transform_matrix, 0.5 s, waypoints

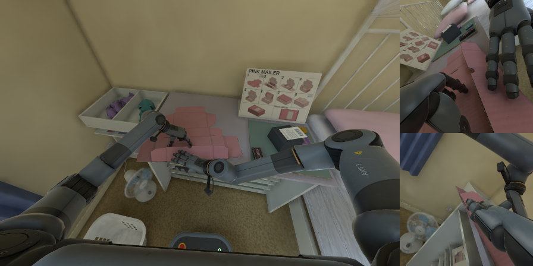R 426 70 750, 18 25 -95, 47 83 30, 28, tips 58 103 74, 33 143 96, 6 153 101, -22 144 97. L 569 133 774, 1 -4 -100, -21 98 -4, 75, tips 16 19 118, 29 -101 125, 6 -44 75, -13 -40 66. Base. Head 3 48. Camera 125 4 1363, 67 4 -74, 5 -100 0
right matrix: -0.866 0.467 0.175 0.426 0.498 0.830 0.250 0.070 -0.029 0.304 -0.952 0.750; gripper: 0.028; thumb: 0.058 0.103 0.074; index: 0.033 0.143 0.096; middle: 0.006 0.153 0.101; ring: -0.022 0.144 0.097
left matrix: -0.977 -0.211 0.010 0.569 -0.211 0.977 -0.036 0.133 -0.002 -0.037 -0.999 0.774; gripper: 0.075; thumb: 0.016 0.019 0.118; index: 0.029 -0.101 0.125; middle: 0.006 -0.044 0.075; ring: -0.013 -0.040 0.066
base: 0.000 0.000 0.000
head: 0.052 0.839

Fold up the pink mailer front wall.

right matrix: -0.864 0.480 0.152 0.428 0.503 0.831 0.237 0.068 -0.013 0.281 -0.960 0.742; gripper: 0.029; thumb: 0.059 0.103 0.074; index: 0.034 0.143 0.097; middle: 0.006 0.153 0.102; ring: -0.021 0.137 0.105
left matrix: -0.979 -0.206 -0.005 0.567 -0.206 0.979 0.006 0.135 0.004 0.007 -1.000 0.760; gripper: 0.060; thumb: 0.017 0.017 0.118; index: 0.028 -0.090 0.127; ring: -0.013 -0.040 0.067
head: 0.055 0.838
